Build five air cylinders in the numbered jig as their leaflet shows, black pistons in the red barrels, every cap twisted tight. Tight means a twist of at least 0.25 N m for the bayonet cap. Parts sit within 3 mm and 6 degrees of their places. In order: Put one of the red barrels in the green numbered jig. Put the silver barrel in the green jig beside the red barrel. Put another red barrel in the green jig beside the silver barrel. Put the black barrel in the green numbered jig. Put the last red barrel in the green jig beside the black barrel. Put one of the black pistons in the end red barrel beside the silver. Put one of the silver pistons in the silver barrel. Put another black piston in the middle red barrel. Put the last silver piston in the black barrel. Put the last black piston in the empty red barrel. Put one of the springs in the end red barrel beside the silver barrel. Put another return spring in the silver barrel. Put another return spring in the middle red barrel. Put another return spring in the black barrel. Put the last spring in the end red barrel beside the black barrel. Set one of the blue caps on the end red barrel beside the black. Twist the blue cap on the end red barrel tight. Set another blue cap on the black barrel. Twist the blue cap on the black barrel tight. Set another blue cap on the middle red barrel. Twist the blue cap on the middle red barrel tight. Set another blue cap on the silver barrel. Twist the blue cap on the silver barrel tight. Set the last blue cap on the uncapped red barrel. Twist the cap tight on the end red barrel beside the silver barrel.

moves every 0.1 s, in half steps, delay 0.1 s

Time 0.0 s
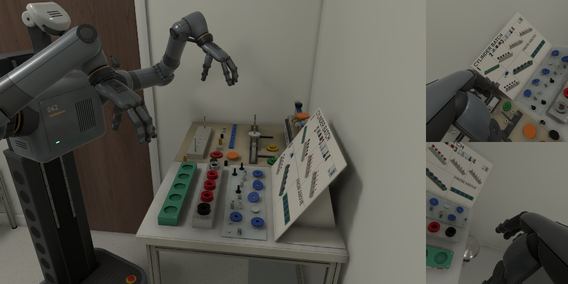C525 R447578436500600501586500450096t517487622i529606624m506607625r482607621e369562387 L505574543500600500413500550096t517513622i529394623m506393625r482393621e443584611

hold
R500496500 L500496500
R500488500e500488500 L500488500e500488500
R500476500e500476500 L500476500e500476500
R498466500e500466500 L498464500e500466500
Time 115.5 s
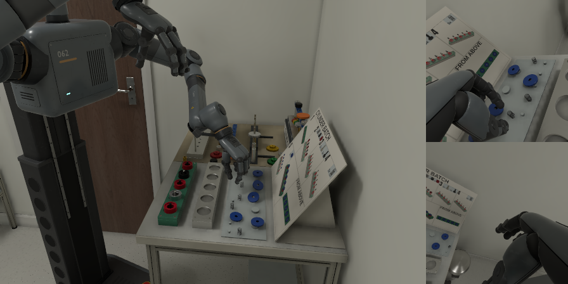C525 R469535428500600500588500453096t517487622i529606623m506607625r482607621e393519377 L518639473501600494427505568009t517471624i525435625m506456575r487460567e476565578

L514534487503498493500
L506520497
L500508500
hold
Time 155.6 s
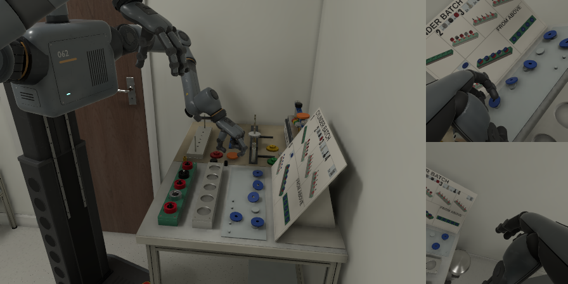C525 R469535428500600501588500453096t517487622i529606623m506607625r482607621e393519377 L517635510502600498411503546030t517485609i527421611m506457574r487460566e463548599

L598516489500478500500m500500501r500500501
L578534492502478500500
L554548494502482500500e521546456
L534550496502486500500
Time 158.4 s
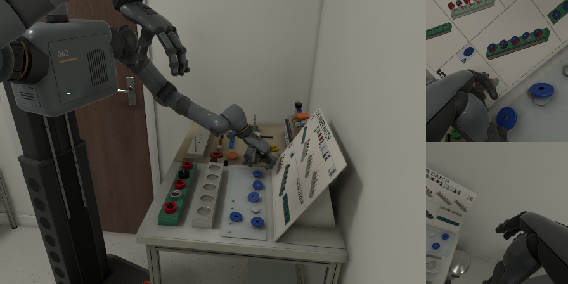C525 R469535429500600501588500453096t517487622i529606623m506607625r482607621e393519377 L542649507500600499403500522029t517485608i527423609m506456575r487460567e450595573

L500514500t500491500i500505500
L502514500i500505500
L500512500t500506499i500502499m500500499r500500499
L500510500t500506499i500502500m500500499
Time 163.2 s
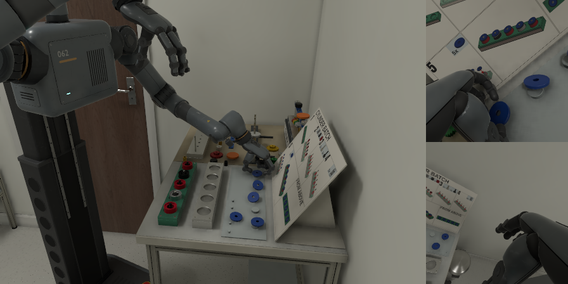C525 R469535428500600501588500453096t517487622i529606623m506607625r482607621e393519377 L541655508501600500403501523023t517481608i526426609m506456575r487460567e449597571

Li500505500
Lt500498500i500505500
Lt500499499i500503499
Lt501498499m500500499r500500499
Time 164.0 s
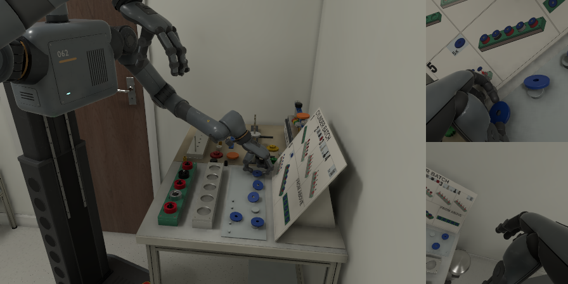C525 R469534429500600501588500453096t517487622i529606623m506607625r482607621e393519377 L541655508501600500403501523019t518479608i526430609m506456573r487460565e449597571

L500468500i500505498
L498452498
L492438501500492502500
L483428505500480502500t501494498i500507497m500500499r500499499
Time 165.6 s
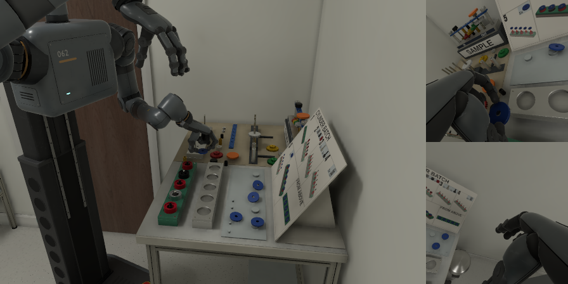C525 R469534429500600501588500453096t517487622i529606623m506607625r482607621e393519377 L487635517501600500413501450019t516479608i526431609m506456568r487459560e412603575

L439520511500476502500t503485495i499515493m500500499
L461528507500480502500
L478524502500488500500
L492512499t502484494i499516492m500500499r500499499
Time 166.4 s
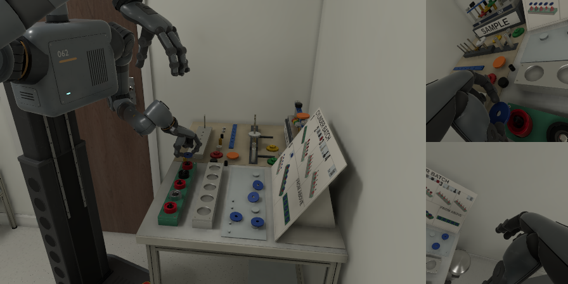C525 R469535429500600501588500453096t517487622i529606623m506607625r482607621e393519377 L475640519500600500423500436019t516479608i526431609m506455565r487457558e401602574

L500504490
L501508469t503480493i498519490m500500499
L500512465
L499514482t503479492i498520489r500500499
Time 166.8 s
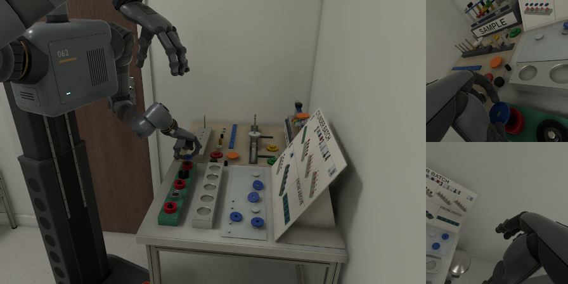C525 R469534429500600500588500453096t517487622i529606623m506607625r482607621e393519377 L475642515500600500423500436019t516479608i526431609m506455564r486457558e402603572

L499514496
L500514500
L500512502
L500510500
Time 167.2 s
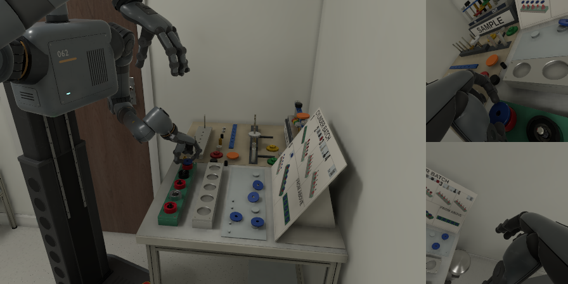C525 R469534429500600501588500453096t517487622i529606623m506607625r482607621e393519377 L474645514500600500423500436019t516479608i526431609m506455564r486457557e402604570

L500508500
hold
hold
hold
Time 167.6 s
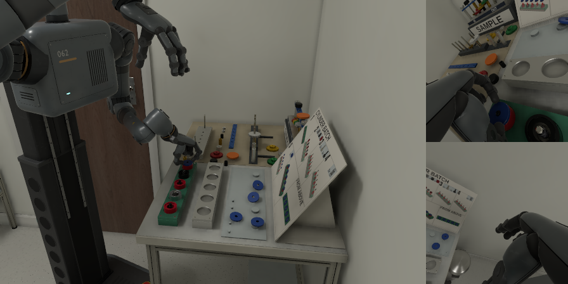C525 R469535428500600501588500453096t517487622i529606623m506607625r482607621e393519377 L474646514500600500423500436019t516479608i526431609m506455564r486457557e402604570

L500508500500506500500
L500516500500518500500e509490529
L504520501500538500500
L509522503500558500500
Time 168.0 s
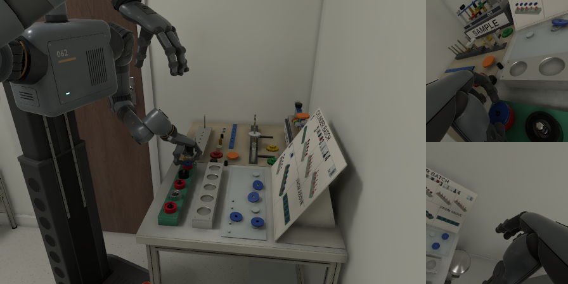C525 R469534428500600501588500453096t517487622i529606623m506607625r482607621e393518377 L475646514501600500418501443019t516479608i526430609m506455564r486457557e403603573

L513524502500572502500
L516524499502580502500e547442591
L520526496502582500500e560434587
L521526494500582500500
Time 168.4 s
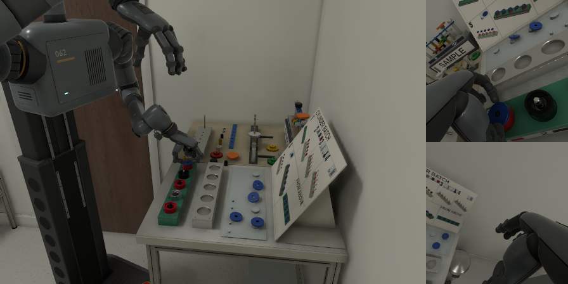C525 R468534429500600501588500453096t517487622i529606623m506607625r482607621e393519377 L475647514501600500400501495020t515480607i526431608m506455564r486457557e409593591

L521526490500582500500
L522526486502580500500
L519526482502576500500
R514506489 L517526481500572500500i499518492m500500499e584440516
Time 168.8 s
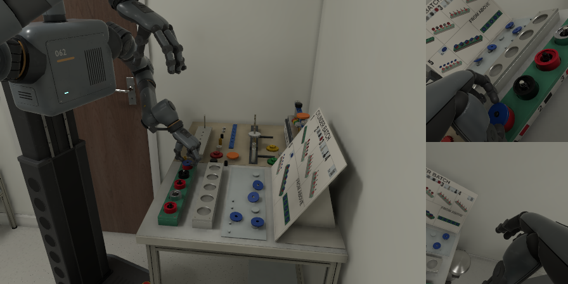C525 R467534430501600500588500453096t517487622i529606623m506607625r482607621e394519377 L476647514500600500415500552021t516481607i526433608m506455564r486457557e423576605

L514528477498566500500e582446504
L514526477498556500500
L509504492500500502500 B500500500
L509504492500488500500
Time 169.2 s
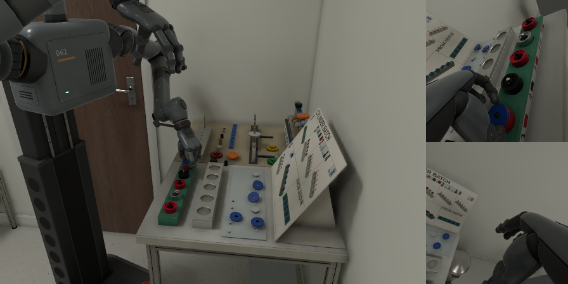C525 R468534430500600500588500453096t517487622i529606623m506607625r482607621e393519376 L476647513499600500442499581021t516482608i526434608m506455563r486457557e441560609

hold
hold
R506502501
L511508492
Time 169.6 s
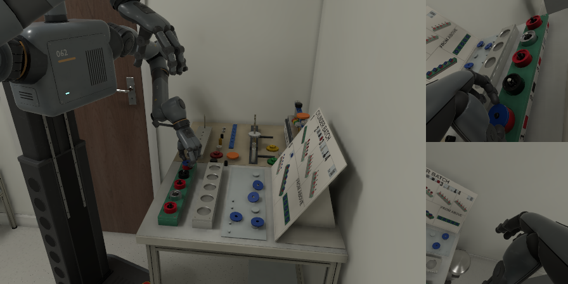C525 R468534429500600500588500453096t517487622i529606623m506607625r482607621e393519376 L476647513499600501437499578020t515481609i526434608m506455563r486457557e438561609

L509506492
L507504495
hold
R504502497 L505502495
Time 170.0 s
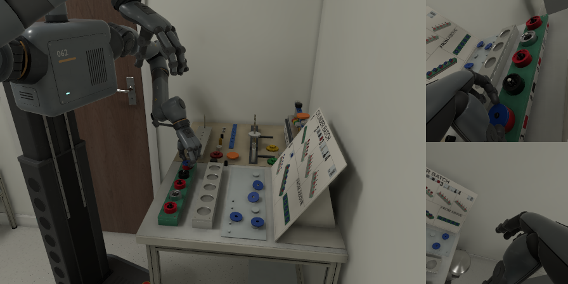C525 R469534429500600500588500453096t517487622i529606623m506607625r482607621e393519377 L476647513499600501437499578020t515481609i526434609m506455563r486457557e438560609

L506502497
L504502497
R503502495 L504500497
L502500500500500500500
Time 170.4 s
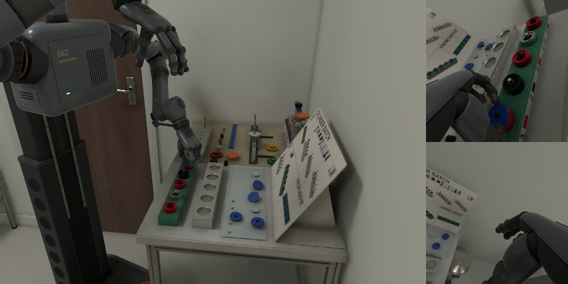C525 R469534429500600500588500453096t517487622i529606623m506607625r482607621e393519376 L475647513499600500438499578020t515480609i526433609m506455563r486457557e438560610

L502498500
L502500500
L502500500
hold
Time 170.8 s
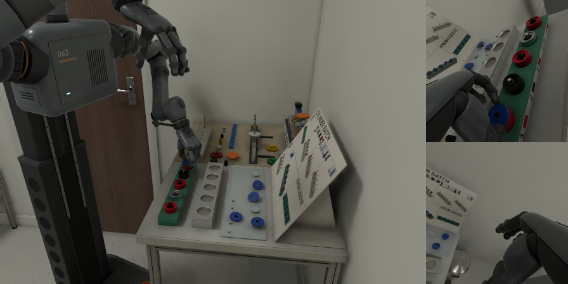C525 R469535429500600501588500453096t517487622i529606623m506607625r482607621e393519376 L475647513499600500438499578019t514480609i526433610m506455563r486457557e438560610

L507508495500502498500
L515524483497506496500
L518534476497514496500
L516534477498526500500
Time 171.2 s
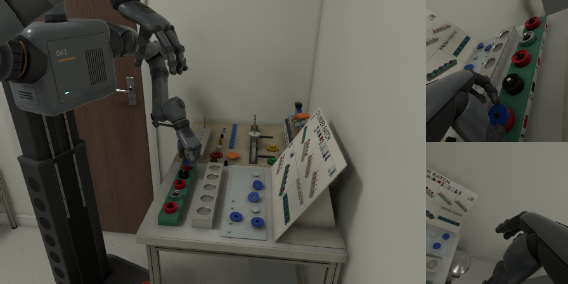C525 R468534430500600500588500453096t517487622i529606623m506607625r482607621e394518376 L476647513501600500440500580020t515481608i526434608m506455563r486457557e438561609

L513506492500500502500 B500500500
L513506492500492502500
hold
hold
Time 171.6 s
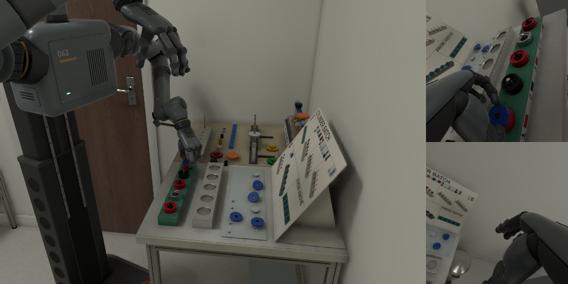C525 R469535429500600501588500453096t517487622i529606623m506607625r482607621e394519377 L476647513499600501442498582021t515482609i526434608m506455563r486457557e440559609

hold
hold
L514512489498506498500
L514516487495512497500
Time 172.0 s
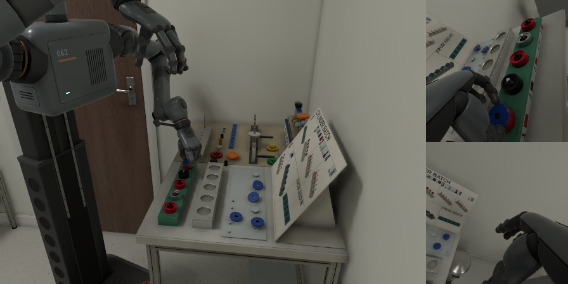C525 R469534430500600500588500453096t517487622i529606623m506607625r482607621e394519377 L476647513499600501443499582020t515482609i526434609m506455563r486457557e440559609

L514520487495518497500
L516522485498522498500
L513522484498524500500
L513522484498524500500
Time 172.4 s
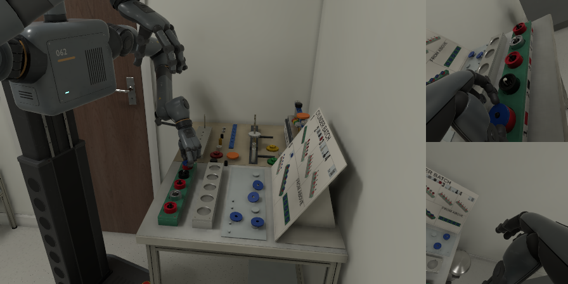C525 R468534431500600500589500453096t517487622i529606623m506607625r482607621e394519377 L476647513501600500454501589021t517482608i526434608m506455563r486457557e443556609

L514522485498516500500
hold
R510504490
hold
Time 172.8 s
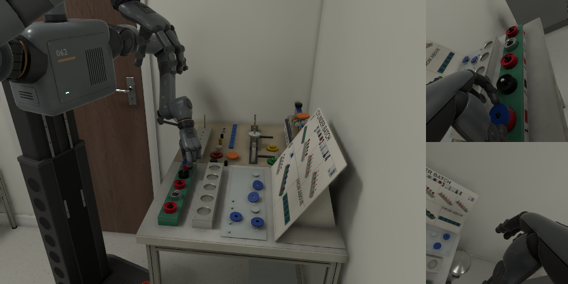C525 R468534430500600500588500453096t517487622i529606623m506607625r482607621e394519377 L476647513500600500461500592022t518483608i526434608m506455563r486457557e448553608

L511520484t501481495i499513494
R513506492 L512510486t500493499i500505498
L512500486t500501500i500499500
L512496486
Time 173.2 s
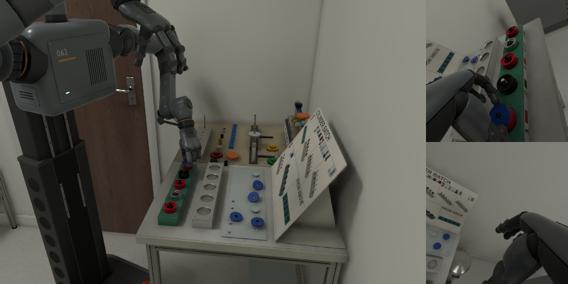C525 R468534430500600500588500453096t517487622i529606623m506607625r482607621e394519377 L476647513500600500461500592022t518483609i526434608m506455563r486457557e448552608

L508494486t499502499i500497500
L506494489t498501499i500496500
R502500500 L503494495t499503504i501492501m500500502r500501502
L502488498t499503505i501490501m500501506r500501505
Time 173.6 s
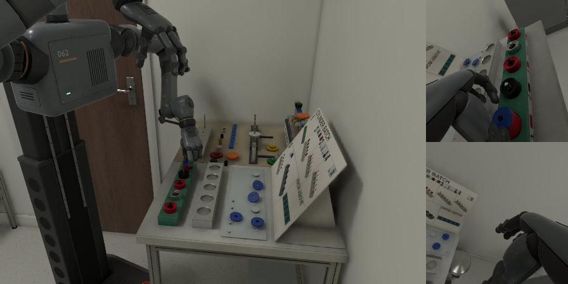C525 R469534429500600501588500453096t517487622i529606623m506607625r482607621e394519377 L477645511500600499462501593028t519487609i526431608m506455563r486457557e449551608

L502480500t499503504m500502507r500501505
L504468497t498501501m500501507r500501506
L507462493500498498500t499498497m500500506r500501505
L526468477503492495500t500496495r500501504
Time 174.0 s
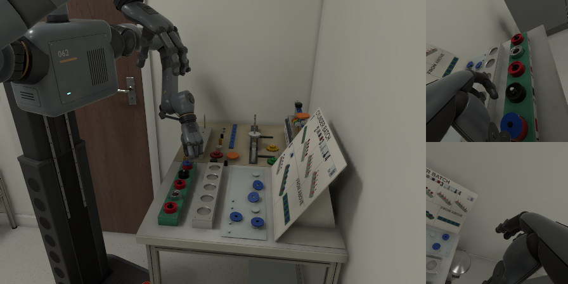C525 R470534429500600501588500453096t517487622i529606623m506607625r482607621e394518377 L478641511500600499463501593034t517490613i527422609m506457571r487459562e449547608

L546480462505486491500t500496496
L564490446508480488500
L575498438509476484500
L578498434509474482500t500499499e534592439
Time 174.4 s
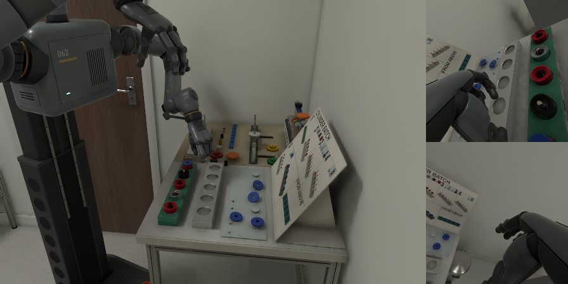C525 R470534429500600500588500453096t517487622i529606623m506607625r482607621e394518377 L488636503506600503453501588030t517486609i527422609m506457574r487460566e453554604

R498500498 L576498434509474482500
L576498434509474482500
L576500436509472484500
L576500436509472482500
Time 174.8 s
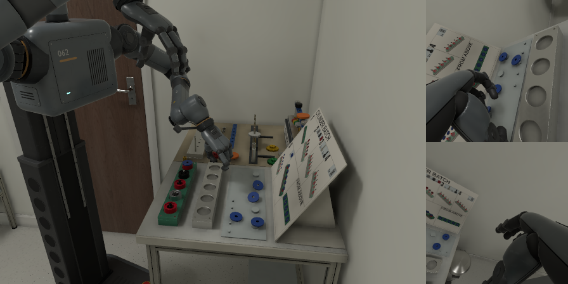C525 R469534429500600500588500453096t517487622i529606623m506607625r482607621e394518377 L507635487518597513435502576029t517485608i527422609m506456574r487460566e461573589

L578500436509474482500
L576506436509474482500
L573516441509474482500e528522394
L557534454509476484500
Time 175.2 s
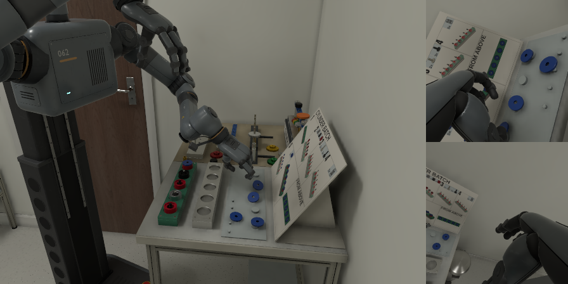C525 R470534429500600500588500453096t517487622i529606623m506607625r482607621e394518377 L524636474526593525421505561029t517485608i527422609m506456574r487460566e468584567

L539550469508480486500
L523552482506484489500
L512542490504490489500
L506526497501494494500
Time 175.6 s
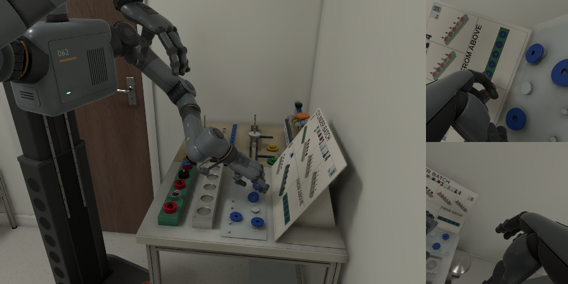C525 R470535429500600501588500453096t517487622i529606623m506607625r482607621e394518377 L532645467530589535414509550029t517485608i527422609m506456574r487460566e470587549

hold
hold
hold
hold
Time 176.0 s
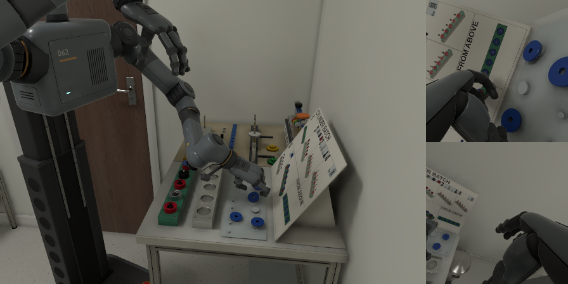C525 R470534429500600501588500453096t517487622i529606623m506607625r482607621e394518377 L533648467531588535413511549029t517485608i527422609m506456574r487460566e469589547

hold
L500502502
hold
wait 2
L498516502504500497500
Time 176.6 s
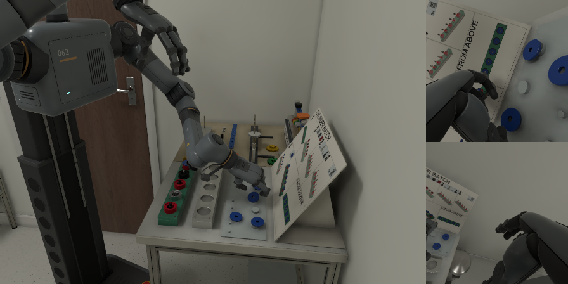C525 R470534429500600501588500453096t517487622i529606623m506607625r482607621e394518377 L533648467531588535413511549029t517485608i527422609m506456574r487460566e469589547

L497530505508500497500
L501530506506500497500
L505522507
L505514507
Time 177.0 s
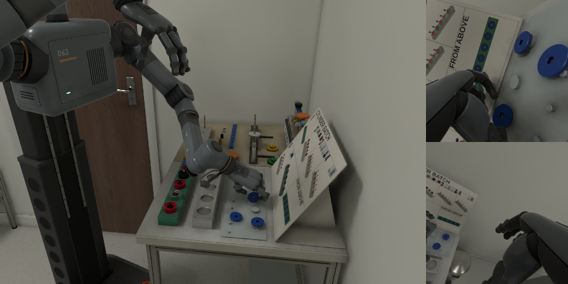C525 R470534429500600501588500453096t517487622i529606623m506607625r482607621e394518377 L533653468532587538414511549029t517485608i527422609m506456574r487460566e468590545

L503510506
hold
L500502500
hold
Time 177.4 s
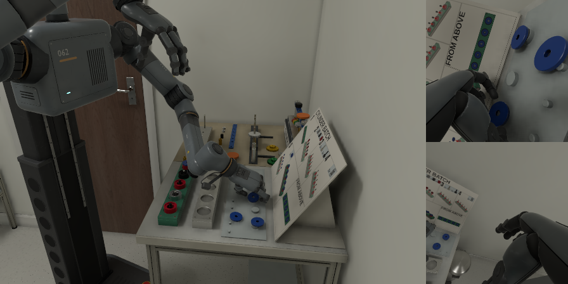C525 R470534429500600501588500453096t517487622i529606623m506607625r482607621e394518377 L533655469532587538414511549029t517485608i527422609m506456574r487460566e467590545

hold
Lt500497500i500503500
Lt500495500i499505500
hold
Lt500496500i499505500
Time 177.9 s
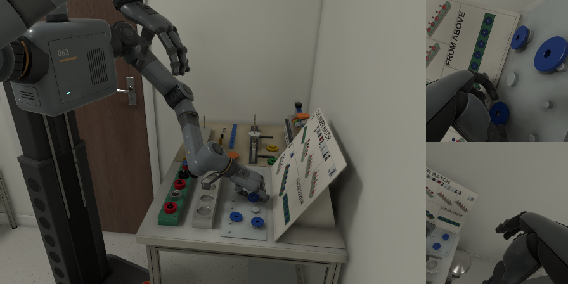C525 R470534429500600501588500453096t517487622i529606623m506607625r482607621e394518377 L533655469532587538414511549026t517483608i527425609m506456574r487460566e467590545

Lt500497500i499505500
Li499505500
Lt500502500i500501500
Lt501498499i500503498m500500499r500500499
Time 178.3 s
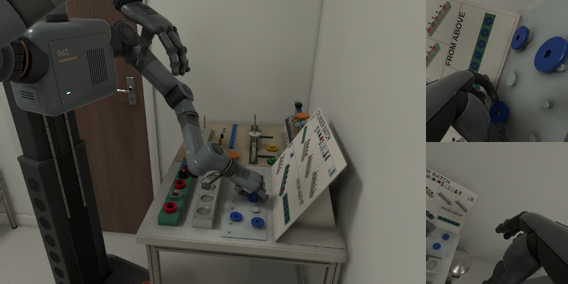C525 R470534429500600501588500453096t517487622i529606623m506607625r482607621e394518377 L533655469532587538414511549020t517480608i526430609m506456574r487460566e467590545

Lm500500498r500500498
Lt501496499i500504499
L500498500t500496499m500500498
L497490496t500496499i500505499r500499499
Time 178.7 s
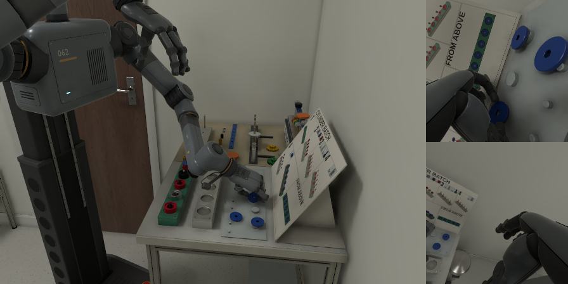C525 R469534429500600501588500453096t517487622i529606623m506607625r482607621e394518377 L533655469532587538414511549019t518479608i526430609m506456573r487460565e467590545

L493478493t500495499i500507498m500500498r500499498
L495462493t500495499
L496446499500498500500t500494498i499508497e514488512
L491430506494488501500e513488516
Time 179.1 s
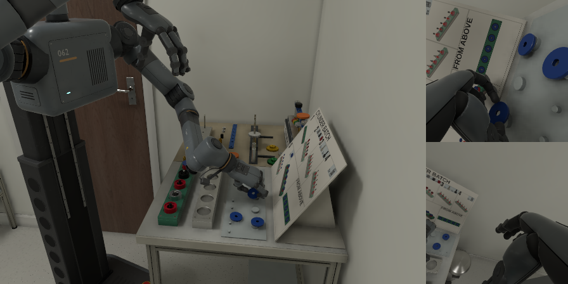C525 R470535429500600501588500453096t517487622i529606623m506607625r482607621e394518377 L533649468532587538414511549019t517479608i526430610m506456571r487459563e468589546

L482424513487476504500t501492498i499509496m500500499r500500499
L454444528483470505500
L429474545485470505500t501491498i499510496m500500498r500500499
L416492553485470505500
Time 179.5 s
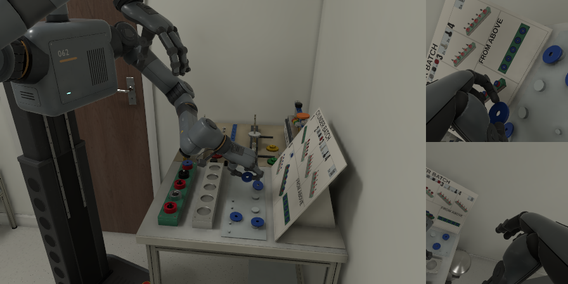C525 R470535429500600501588501453096t517487622i529606623m506607625r482607621e394518377 L525636473524591534406513532019t517479608i526430609m506456570r487459562e468589551

L412498554484470503500t502489497i499512495r500500499e453526547
L412500554484468503500e449524545
L412500554485468505500t502488496i499513494r500500499e445524544
L412502554485470505500e438522543
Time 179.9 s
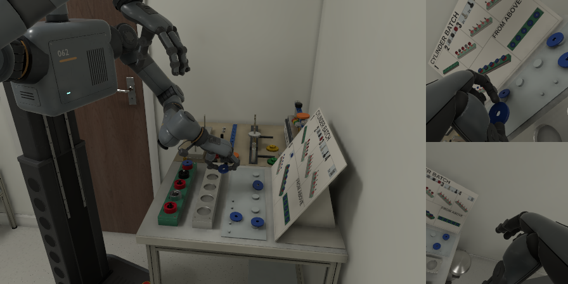C525 R470534429500600501588500453096t517487622i529606623m506607625r482607621e394518377 L506635484515596525401513508019t517479608i526431609m506456568r487459561e457595561

L412502554485470505500t502486496i499514494m500499499r500499499e434518544
L412500554485470505500e430514542
L414502553483468505500t502485495i499515493m500500498r500500499e428510543
L423508548483468505500
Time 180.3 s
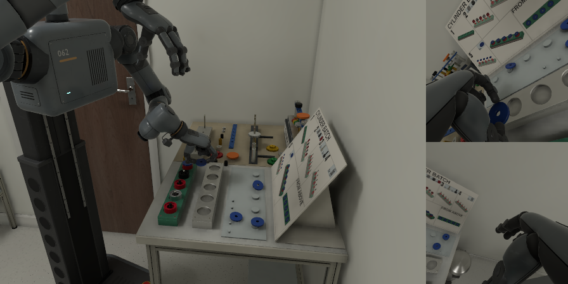C525 R470534429500600501588501453096t517487622i529606623m506607625r482607621e394518377 L486635495507599515402509485019t517479608i526431610m506456567r487458560e443599571

L436516541485470505500t503484494i499516492m500500499r500500499
L456526528485470505500
L474530517485472505500t503483494i499517492m500500499r500499499
L489520508490482504500
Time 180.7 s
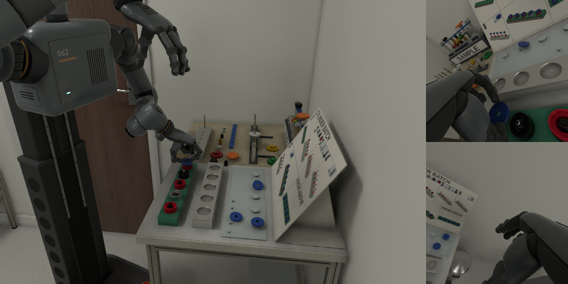C525 R469534429500600501588500453096t517487622i529606623m506607625r482607621e394518377 L474639503501600503408502462019t517479608i526431609m506456566r487458559e428600578

L496508503t502481493i498518491m500500499r500500499
hold
Lt503480493i499519490m500499499r500500499
L499502496
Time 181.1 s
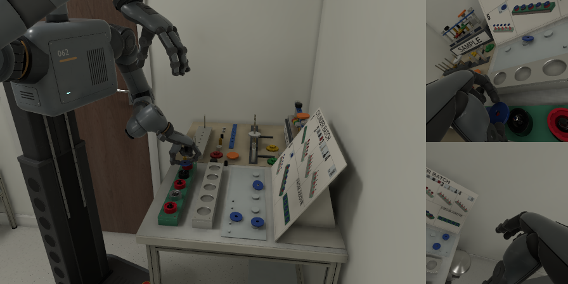C525 R470534429500600501588500453096t517487622i529606623m506607625r482607621e394518377 L473640503500600500410500457019t516479608i526431610m506456565r487458558e425600579

L496508478t504479492i499521489
L494514465e513514469
L495516472
L500514490
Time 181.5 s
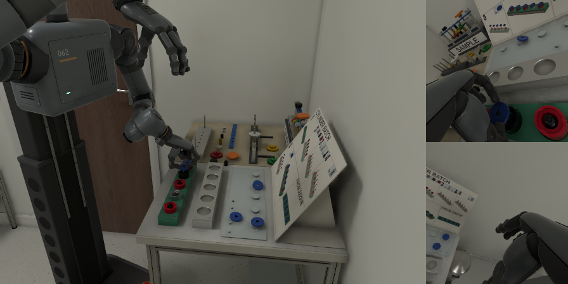C525 R469534429500600500588500453096t517487622i529606623m506607625r482607621e394518377 L472643498500600500410501457019t517479608i526431610m506455564r487458557e426602575

L500514500
L498512502
L498512502
L500510500
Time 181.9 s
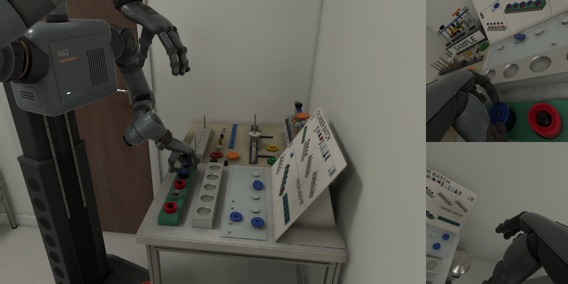C525 R470534429500600501588500453096t517487622i529606623m506607625r482607621e394518377 L472646498500600500410500457019t517479608i526431610m506455564r487458557e426603574

L500506498
hold
L500504500
hold
L500504500500502500500
